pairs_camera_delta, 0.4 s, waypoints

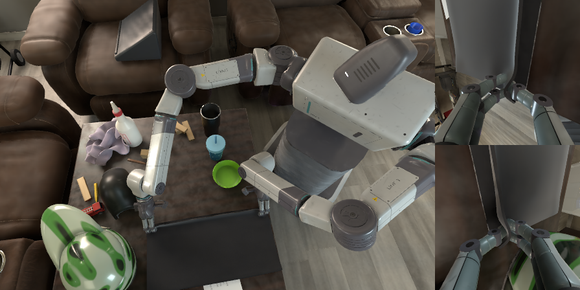R -268 339 987, 5 89 45, 10 45 -89, 0, tips 0 -7 146, 12 3 146, -12 5 147. L 189 279 1021, 8 89 44, -10 -43 90, 0, tips 0 5 146, 12 -8 148, -12 -1 145. Camera 1060, 0 -49 -87

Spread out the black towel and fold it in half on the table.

R: position x=+0 y=+0 z=+0 rotation rx=+0.1 ry=-0.1 rz=+0.0 grip=+25 thumb thumb_x=+0 thumb_y=-15 thumb_z=+0 index index_x=+0 index_y=+19 index_z=+0 middle middle_x=+0 middle_y=+15 middle_z=+0 | L: position x=+0 y=+0 z=+0 rotation rx=+0.0 ry=+0.1 rz=-0.1 grip=+26 thumb thumb_x=+0 thumb_y=+18 thumb_z=-1 index index_x=+0 index_y=-12 index_z=-1 middle middle_x=+0 middle_y=-21 middle_z=+2
